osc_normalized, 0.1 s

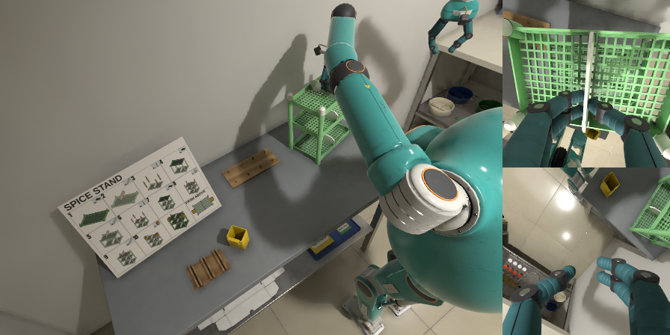R 362 -338 377, 0 0 -100, 73 68 0, 28, tips 0 -23 145, 12 22 146, -12 22 147. L 542 -38 272, -4 13 -99, 24 -96 -14, 0, tips 0 9 144, 12 -8 145, -12 -8 145. Base. Camera -89 596 883, 60 -26 -76, -52 -85 -12

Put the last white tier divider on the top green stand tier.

[0.000, 0.000, 0.000, 0.000, 0.000, 0.000, 0.56, 0.000, 0.000, 0.000, 0.000, 0.000, 0.000, 0.000, 0.000, 0.000, 0.000, 0.000, 0.000, 0.000, 0.000, 0.000, 0.94, 0.000, 0.006, 0.001, 0.000, -0.007, 0.001, 0.000, -0.008, 0.001, 0.000, 0.000, 0.000]
